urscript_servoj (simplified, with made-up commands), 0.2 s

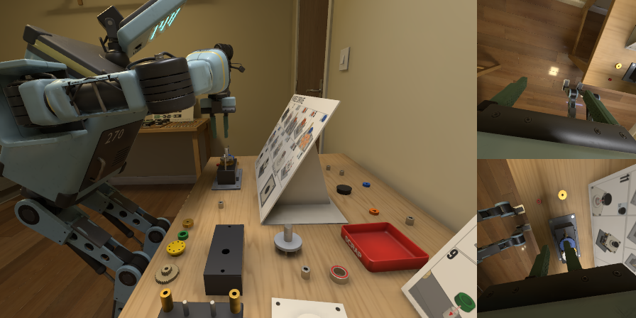R joints 127 15 -82 100 -85 98 -5, 462 -10 148, 0 0 -100, 100 0 0, 28. L joints 136 66 -74 109 105 -114 47, 448 363 248, 0 0 -100, 0 -100 0, 110. Torso joints 308. Base. Camera 570 -757 297, -6 95 -30, 100 5 -5
right: servoj([2.2197, 0.2642, -1.4236, 1.7449, -1.4796, 1.7190, -0.0788])
right: rq_move(190)
left: servoj([2.3711, 1.1538, -1.2902, 1.9000, 1.8272, -1.9892, 0.8132])
left: rq_move(0)
set_torso([0.308])
set_base([0.000, 0.000, 0.0000])

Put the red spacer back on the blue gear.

right: servoj([2.2241, 0.1653, -1.4265, 1.7011, -1.4827, 1.7122, -0.0215])
set_base([0.000, 0.000, -0.0005])
